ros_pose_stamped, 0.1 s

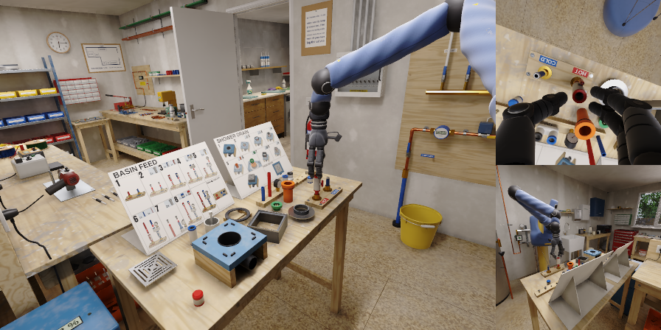R 250 -856 143, 2 5 -100, 55 83 6, 38, tips 0 -31 176, 15 30 178, -15 30 178. Base. Camera 639 89 560, -10 -93 -35, -99 14 -7
pose: {position: {x: 0.2500, y: -0.8559, z: 0.1426}, orientation: {x: 0.288, y: 0.957, z: 0.029, w: 0.003}}
gripper: {position: 0.0382}
thumb: {thumb_x: 0.0000, thumb_y: -0.0306, thumb_z: 0.1760}
index: {index_x: 0.0152, index_y: 0.0304, index_z: 0.1777}
middle: {middle_x: -0.0152, middle_y: 0.0299, middle_z: 0.1779}
base: {forward: 0.0000, left: 0.0000, turn_left: 0.000}

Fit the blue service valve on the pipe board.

pose: {position: {x: 0.2698, y: -0.8467, z: 0.1611}, orientation: {x: 0.255, y: 0.967, z: 0.030, w: 0.002}}
gripper: {position: 0.0390}
thumb: {thumb_x: 0.0000, thumb_y: -0.0311, thumb_z: 0.1766}
index: {index_x: 0.0152, index_y: 0.0306, index_z: 0.1783}
middle: {middle_x: -0.0152, middle_y: 0.0298, middle_z: 0.1785}
base: {forward: -0.0001, left: 0.0000, turn_left: 0.000}
